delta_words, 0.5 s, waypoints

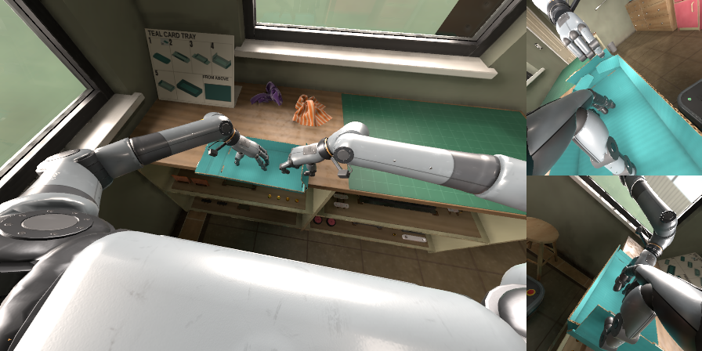R 116 535 322, -5 100 2, -98 -5 21, 30, tips 18 14 108, 27 77 109, 6 44 75, -13 40 67. L -50 605 403, 3 100 -1, -99 3 13, 96, tips 18 11 122, 29 -106 123, 6 -107 124, -18 -107 121. Base. Head 10 60. Camera 1421, 0 86 50, 100 0 0

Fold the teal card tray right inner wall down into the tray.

R right 33 up 26 near 4 tipaway 1 tipleft 6 close 1t500501499i500500500m500500500r500500500 L left 7 down 21 near 4 tipnear 1 tipleft 2 close 10t501497500i500500500m500511503r500500500 B500500500 E499500
